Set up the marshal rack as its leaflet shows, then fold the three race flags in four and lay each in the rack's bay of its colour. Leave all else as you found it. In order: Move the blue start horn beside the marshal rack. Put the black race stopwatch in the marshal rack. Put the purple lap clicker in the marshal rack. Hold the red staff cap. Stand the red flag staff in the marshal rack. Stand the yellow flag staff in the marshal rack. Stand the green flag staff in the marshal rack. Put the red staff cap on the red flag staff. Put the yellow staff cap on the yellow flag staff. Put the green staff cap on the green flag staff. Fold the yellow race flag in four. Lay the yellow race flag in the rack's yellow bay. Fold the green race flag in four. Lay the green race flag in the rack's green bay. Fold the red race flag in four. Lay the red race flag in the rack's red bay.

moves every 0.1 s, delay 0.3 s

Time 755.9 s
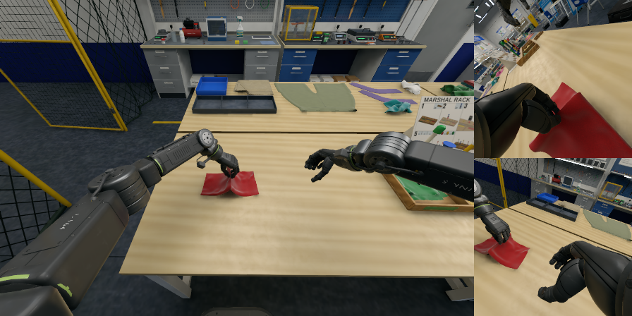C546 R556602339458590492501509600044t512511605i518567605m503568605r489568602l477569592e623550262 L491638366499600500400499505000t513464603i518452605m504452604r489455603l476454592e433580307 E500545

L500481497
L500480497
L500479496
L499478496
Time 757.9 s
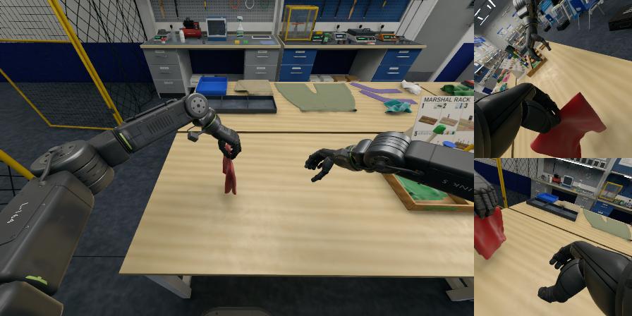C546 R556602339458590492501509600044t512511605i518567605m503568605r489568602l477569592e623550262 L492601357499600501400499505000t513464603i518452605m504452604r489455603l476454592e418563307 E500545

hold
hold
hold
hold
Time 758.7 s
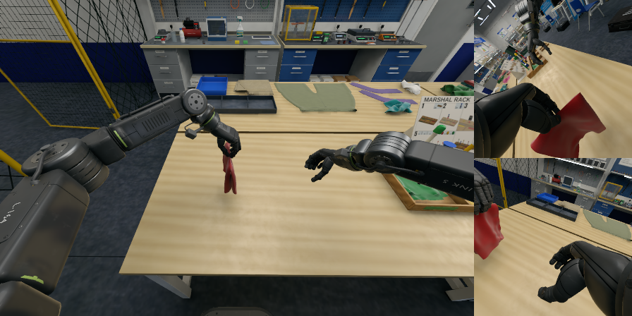C546 R556602339458590492501509600044t512511605i518567605m503568605r489568602l477569592e623550262 L492600356500600500400499505000t513464603i518452605m504452604r489455603l476454592e417563307 E500545

hold
hold
hold
hold
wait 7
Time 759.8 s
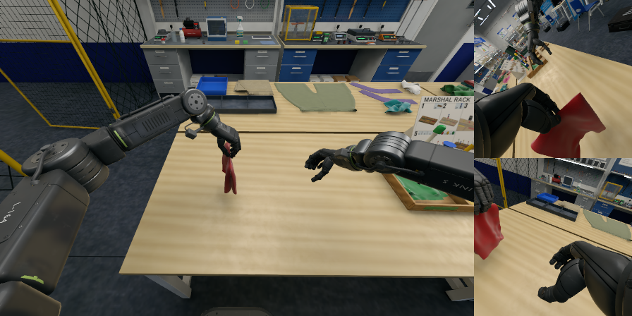C546 R556602339458590492501509600044t512511605i518567605m503568605r489568602l477569592e623550262 L492600356500600500400500505000t513464603i518452605m504452604r489455603l476454592e417563307 E500545

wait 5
B500499500
B500497500
B500493500
B500489500
B500485500
B500482500
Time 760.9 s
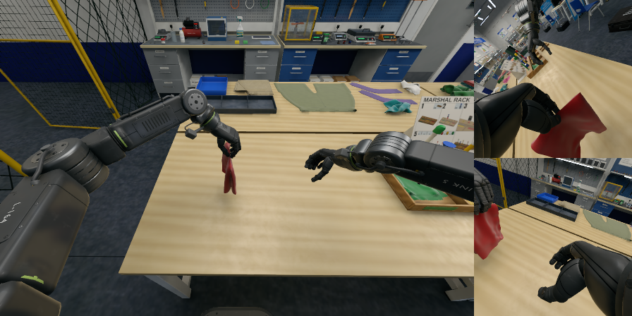C546 R556602339458590492501509600044t512511605i518567605m503568605r489568602l477569592e623550262 L492600356500600500400500505000t513464603i518452605m504452604r489455603l476454592e418563307 E500545

B500479500
B500475500
B500472500
B500468499
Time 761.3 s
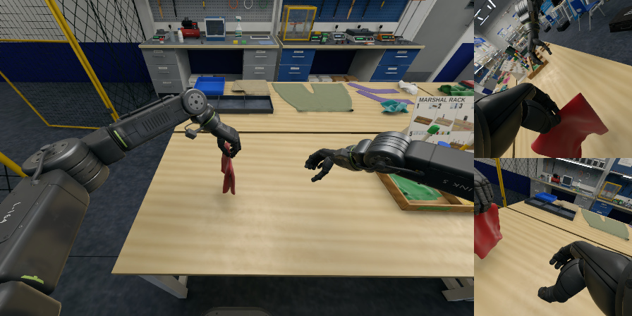C546 R556602339458590492501509600044t512511605i518567605m503568605r489568602l477569592e622550262 L492600356500600500400500505000t513464603i518452605m504452604r489455603l476454592e416563307 E500545

B500465499
B499462500
B499459500
B500456500
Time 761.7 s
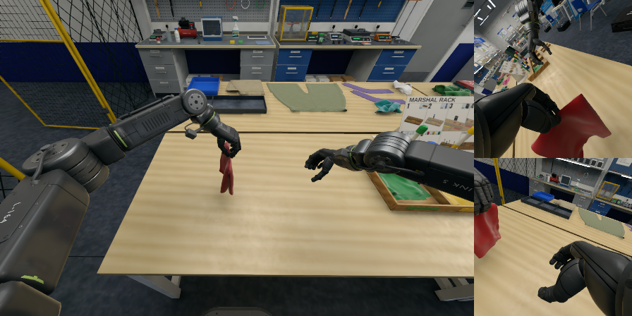C546 R556602339458590492501509600044t512511605i518567605m503568605r489568602l477569592e623550262 L492600356500600500400500505000t513464603i518452605m504452604r489456603l476454592e418563307 E500545

B500453499
B500450499
B500447499
B500444500
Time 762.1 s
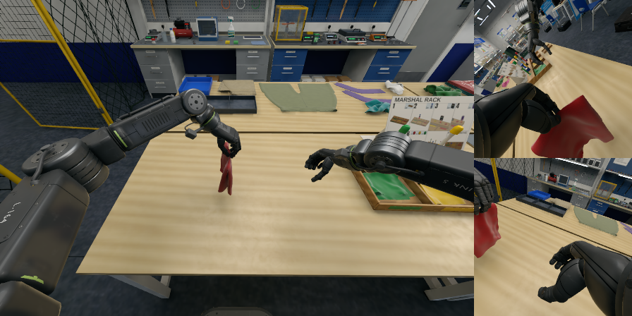C546 R556602339458590492501509600044t512511605i518567605m503568605r489568602l477569592e623550262 L492600356500600500400500505000t513464603i518452605m504452604r489456603l476454592e418563307 E500545

Lt501487495 B500442500
B500440500
B500438499
Ll500501500 B499436499
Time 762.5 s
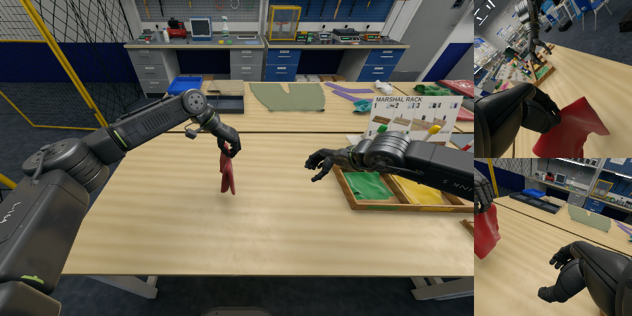C546 R556602339458590492501509600044t512511605i518567605m503568605r489568602l477569592e623550262 L492600356500600500400500505000t513464603i518452605m504452604r489456602l476454592e418563307 E500545

Lr501501500 B499435499
B500433500
B500431500
B500430500
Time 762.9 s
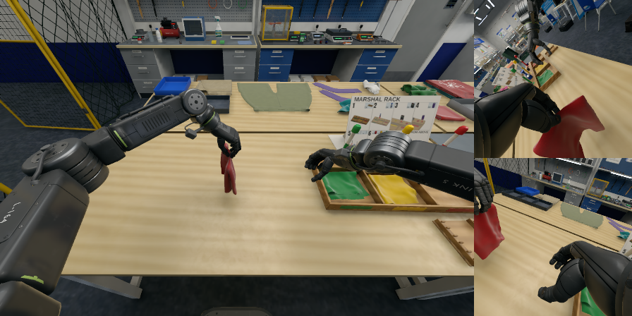C546 R556602339458590492501509600044t512511605i518567605m503568605r489568602l477569592e619550262 L492600356500600500400500505000t513464603i518452605m504452605r489456603l476455592e414563307 E500545

B499429499
B499428499
B499427499
B500426500
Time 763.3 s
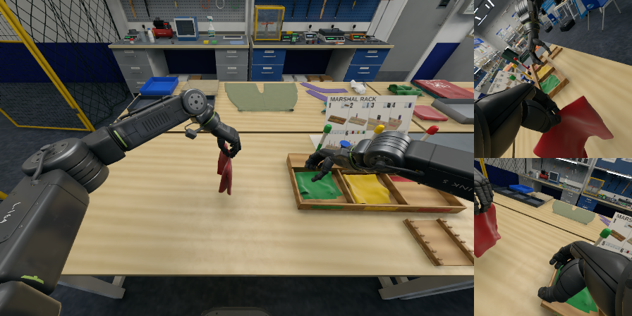C546 R556602339458590492501509600044t512511605i518567605m503568605r489568602l477569592e623550262 L492600356500600500400500505000t513464603i518452605m504452605r490456603l476455592e417563307 E500545

B500426500
B500426499
B500426499
B500425499
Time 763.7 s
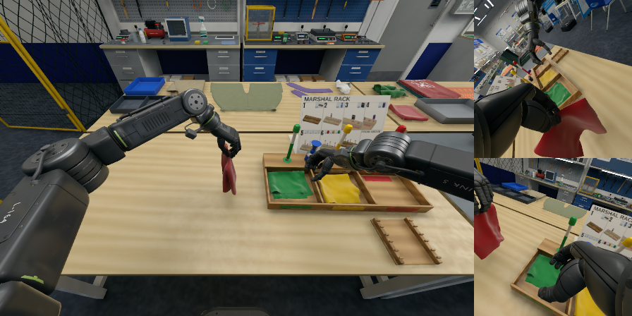C546 R556602339458590492501509600044t512511605i518567605m503568605r489568602l477569592e623550262 L492600356500600500400500505000t513464603i518452605m504452605r490456603l476455592e417563307 E500545

B500426500
B499426499
B499427499
B500428499
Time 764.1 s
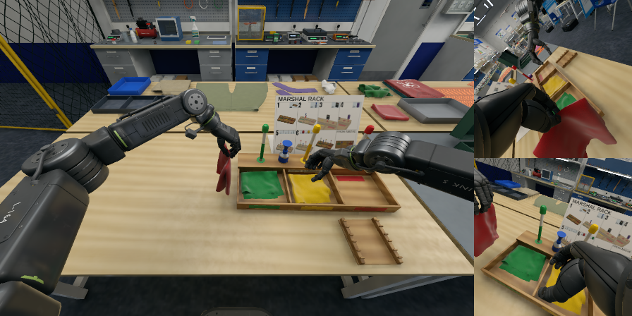C546 R556602339458590492501509600044t512511605i518567605m503568605r489568602l477569592e623550262 L492600356500600500400500505000t513464603i518452605m504452605r490456603l476455592e417563307 E500545

B500429500
B500430500
B499432500
B500433499
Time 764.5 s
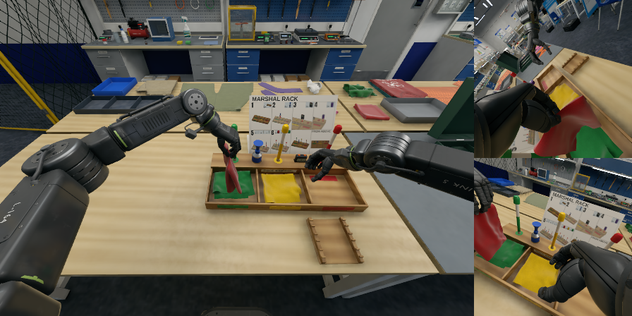C546 R556602339458590492501509600044t512511605i518567605m503568605r489568602l477569592e623550262 L492600356499600500400499505000t513464603i518452605m504452605r490456603l476455592e417563307 E500545

B500435499
B500437499
B499439500
B500440500
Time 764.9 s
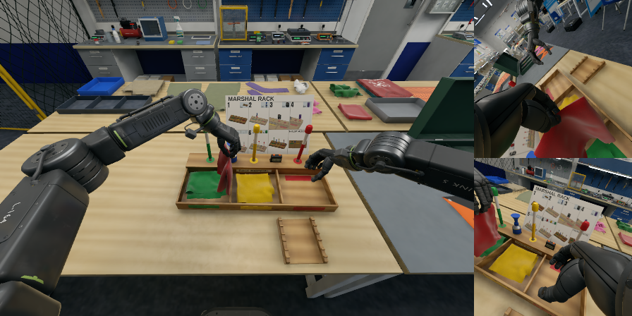C546 R556602339458590492501509600044t512511605i518567605m503568605r489568602l477569592e619550262 L492600356499600500400499505000t513464603i518452605m504452605r490456603l476455592e414563307 E500545

B500443500
B500445499
B499448499
B500451500
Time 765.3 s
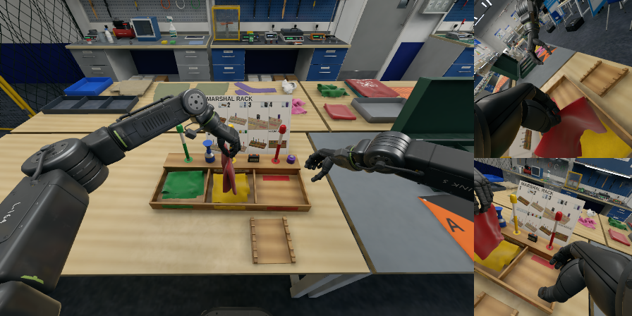C546 R556602339458590492501509600044t512511605i518567605m503568605r489568602l477569592e623550262 L492600356499600500400499505000t513464603i518452605m504452605r490456603l476455592e417563307 E500545

B500454500
B500456500
B499459499
B500463500
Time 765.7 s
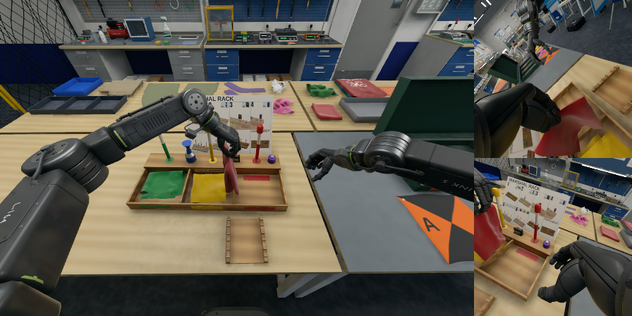C546 R556602339458590492501509600044t512511605i518567605m503568605r489568602l477569592e620550262 L492600356499600500400499505000t513464603i518452605m504452605r490456603l476455592e415563307 E500545

B500466500
B500469500
B500472499
B500476500
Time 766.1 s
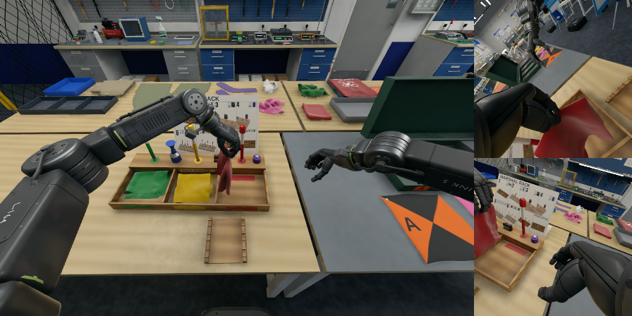C546 R556602339458590492501509600044t512511605i518567605m503568605r489568602l477569592e622550262 L491600356499600500400499505000t513464603i518452605m504452605r490456603l476455592e417563307 E500545

B500479500
B500483500
B500487500
B500491500
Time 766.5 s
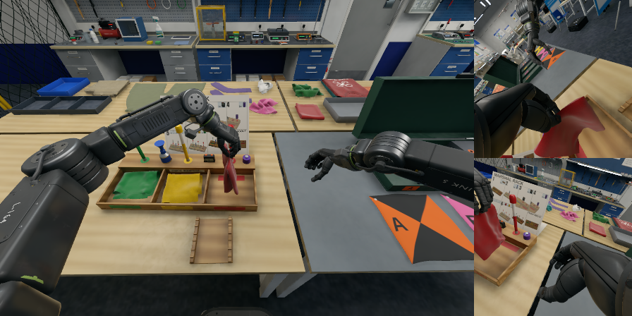C546 R556602339458590492501509600044t512511605i518567605m503568605r489568602l477569592e621550262 L492600356499600500400499505000t513464603i518452605m504452605r490456603l476455592e416563307 E500545

B500494500
hold
hold
hold
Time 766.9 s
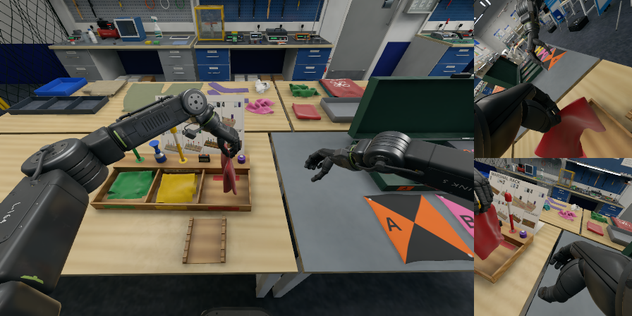C546 R556602339458590492501509600044t512511605i518567605m503568605r489568602l477569592e622550262 L491600356499600500400499505000t513464603i518452605m504452605r490456603l476455592e417563307 E500545

hold
hold
hold
hold
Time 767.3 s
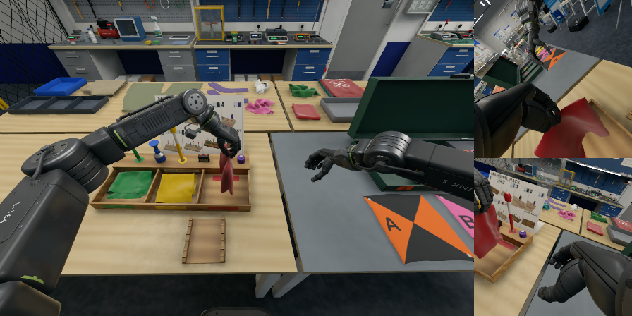C546 R556602339458590492501509600044t512511605i518567605m503568605r489568602l477569592e623550262 L492600356500600500400500505000t513464603i518452605m504452605r490456603l476455592e418563307 E500545

hold
hold
hold
hold
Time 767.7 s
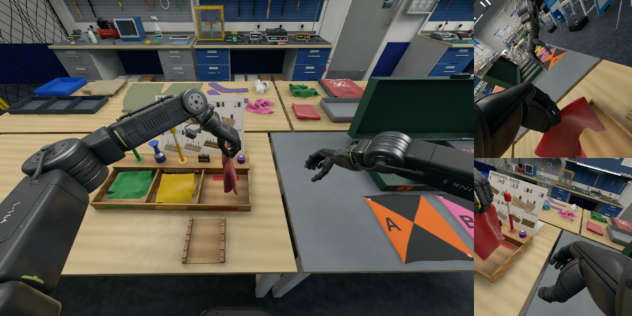C546 R556602339458590492501509600044t512511605i518567605m503568605r489568602l477569592e623550262 L492600356499600500400499505000t513464603i518452605m504452605r490456603l476455592e417563307 E500545

hold
hold
hold
hold
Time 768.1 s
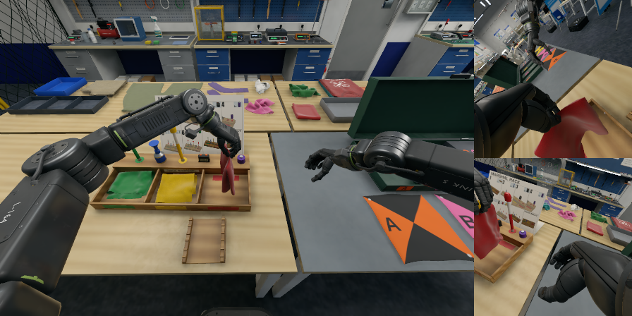C546 R556602339458590492501509600044t512511605i518567605m503568605r489568602l477569592e623550262 L492600356500600500400500505000t513464603i518452605m504452605r490456603l476455592e417563307 E500545

hold
hold
hold
hold
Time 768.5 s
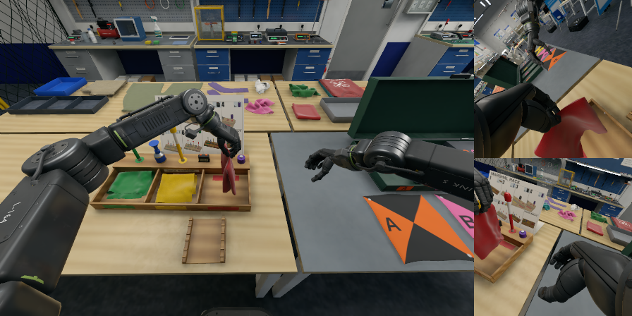C546 R556602339458590492501509600044t512511605i518567605m503568605r489568602l477569592e623550262 L492600356500600500400500505000t513464603i518452605m504452605r490456603l476455592e417563307 E500545

hold
hold
hold
L507499498
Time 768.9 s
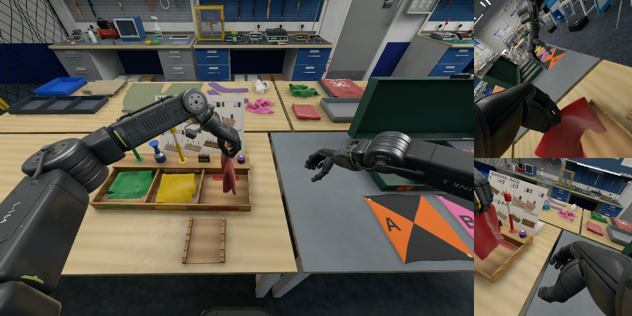C546 R556602339458590492501509600044t512511605i518567605m503568605r489568602l477569592e623550262 L492600356500600500400500505000t513464603i518452605m504452605r490456603l476455592e417563307 E500545

L515499498
L526500498
L532501499500499500500
L535503500
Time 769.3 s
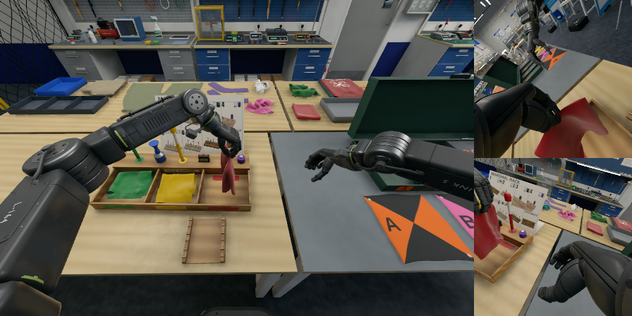C546 R556602339458590492501509600044t512511605i518567605m503568605r489568602l477569592e623550262 L494600356500600500400500505000t513464603i518452605m504452605r490456603l476455592e419563308 E500545

L534504500
L531505500501499499500
L528507499
L524508499
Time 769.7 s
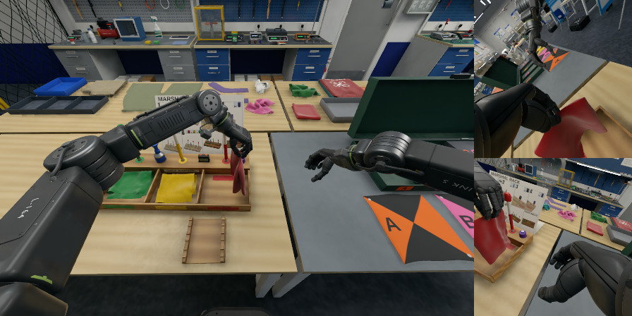C546 R556602339458590492501509600044t512511605i518567605m503568605r489568602l477569592e623550262 L504601356499600500400499504000t513464603i518452605m504452605r490456603l476455592e427563310 E500545

L521510499501499500500
L517515499e517504502
L516522499e517508501
L512528498e514511500
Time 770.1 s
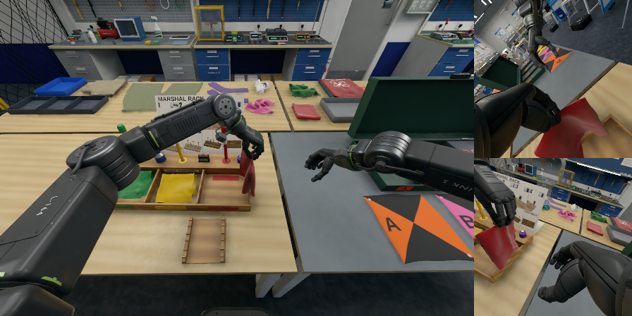C546 R556602339458590492501509600044t512511605i518567605m503568605r489568602l477569592e623550262 L513603357500600500400500503000t513464603i518452605m504452605r490456603l476455592e434564311 E500545

L509531498
L501527498
L493521498
L481516498
